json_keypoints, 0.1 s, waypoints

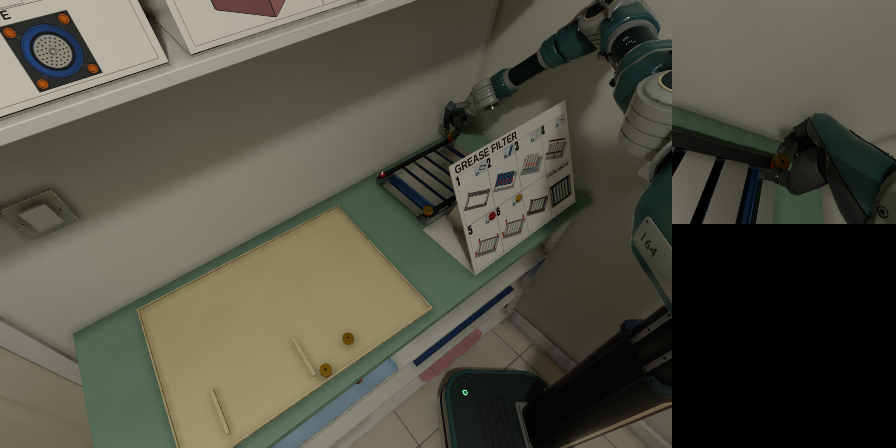R 186 -752 910, 0 -1 -100, 35 -94 1, 9, tips 13 29 125, 18 62 125, 7 44 69, -10 41 62, -22 41 56. Base. Camera 480 274 1649, 8 -65 -76, -100 -4 -7
{"arm": {"points": [186.0, -751.6, 1030.3, 181.1, -738.6, 910.2, 191.5, -766.1, 910.4], "thumb": [13.3, 28.7, 124.7], "index": [18.4, 61.9, 125.3], "middle": [6.8, 44.4, 69.3], "ring": [-9.9, 41.5, 62.0], "little": [-21.9, 41.0, 56.1]}, "base": [0.0, 0.0, 0.000]}

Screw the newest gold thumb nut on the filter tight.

{"arm": {"points": [184.9, -751.9, 1031.1, 181.6, -743.3, 911.0, 188.6, -762.1, 911.2], "thumb": [16.3, 28.7, 123.7], "index": [15.4, 63.9, 125.3], "middle": [6.8, 44.4, 68.5], "ring": [-9.9, 41.5, 62.1], "little": [-21.5, 41.0, 55.3]}, "base": [0.5, 0.4, 0.000]}
